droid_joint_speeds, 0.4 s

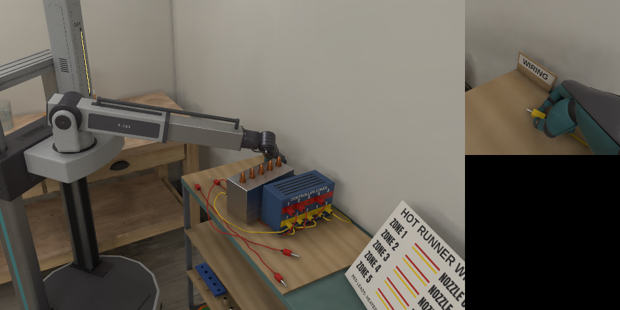R joints -27 79 261 36 -64 -45, 674 453 874, -28 7 -96, 41 91 -6, 0, tips 16 37 123, 16 62 122, 6 37 87, -9 31 78, -18 32 71. Torso joints 704. Base. Camera 1206 -1182 1884, -35 80 -48, 92 40 1

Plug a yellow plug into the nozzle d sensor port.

[0.00, 0.00, 0.000, 0.00, 0.00, 0.00, 1.00, 0.018, 0.105, -0.069, 0.021, -0.097, -0.053, -0.001, -0.006, -0.012, 0.000, -0.002, -0.009, 0.006, -0.003, -0.014, 0.000, 0.000, 0.000, 0.000]
